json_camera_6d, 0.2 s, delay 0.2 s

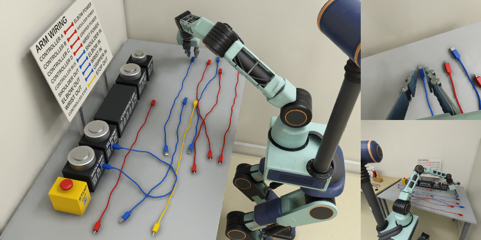R 58 -322 1809, 14 30 94, 96 18 -20, 25. Base. Camera 1055, 0 -73 -68
{"arm": {"position": [0.058, -0.322, 1.809], "rotation": [0.230, -0.936, 0.267, 0.963, 0.180, -0.198], "gripper": 0.025}, "base": [0.000, 0.000, 0.000]}

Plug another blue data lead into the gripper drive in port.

{"arm": {"position": [0.057, -0.307, 1.825], "rotation": [0.237, -0.935, 0.266, 0.961, 0.185, -0.206], "gripper": 0.025}, "base": [0.000, 0.000, 0.000]}
